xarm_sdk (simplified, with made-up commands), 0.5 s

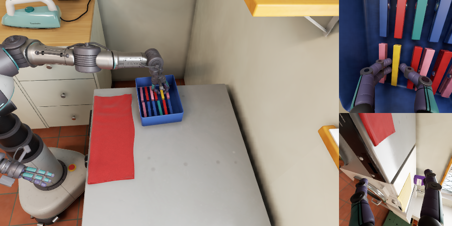R 413 -28 117, 77 39 -50, 44 23 87, 83, tips 0 -51 96, 8 50 97, -8 50 97. L 395 495 19, 18 11 -98, -64 -74 -20, 11, tips 0 12 96, 8 -11 97, -8 -11 96. Camera 786 -18 776, -32 48 -81, 78 62 6
right.set_servo_cartesian([412.9, -28.2, 117.0, 119.8, 0.1, 117.0])
right.set_gripper_position(850)
right.move_thumb(0.0, -50.5, 95.8)
right.move_index(7.6, 49.5, 97.1)
right.move_middle(-7.6, 49.6, 96.8)
left.set_servo_cartesian([394.7, 495.2, 18.5, -168.5, -3.6, -41.3])
left.set_gripper_position(117)
left.move_thumb(0.0, 11.9, 95.7)
left.move_index(7.6, -11.2, 96.7)
left.move_middle(-7.6, -10.6, 96.4)

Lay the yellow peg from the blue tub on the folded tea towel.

right.set_servo_cartesian([413.0, -28.2, 116.9, 119.8, 0.1, 117.0])
right.move_thumb(0.0, -50.7, 95.7)
right.move_middle(-7.6, 49.5, 96.8)
left.set_servo_cartesian([394.5, 495.3, 18.7, -168.5, -3.6, -41.3])
left.set_gripper_position(0)
left.move_thumb(0.0, 7.8, 95.7)
left.move_index(7.6, -7.0, 96.1)
left.move_middle(-7.6, -8.0, 95.8)
